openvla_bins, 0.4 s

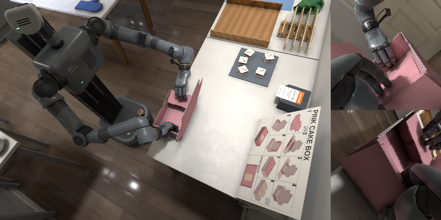R 34 138 991, 50 56 66, 38 -83 41, 3, tips 14 41 122, 25 62 123, 6 61 123, -14 60 121. L 98 -93 1033, 23 72 65, 38 -68 62, 42, tips 17 -17 124, 26 -77 125, 6 -76 125, -15 -76 121. Base. Camera 1768, -17 -43 -89

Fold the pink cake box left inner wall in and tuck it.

128 128 128 128 128 128 0 128 128 128 128 128 128 128 128 128 128 128 128 129 130 130 136 132 126 111 128 128 128 128 128 128 128 128 128 128 128 128 128 128 128
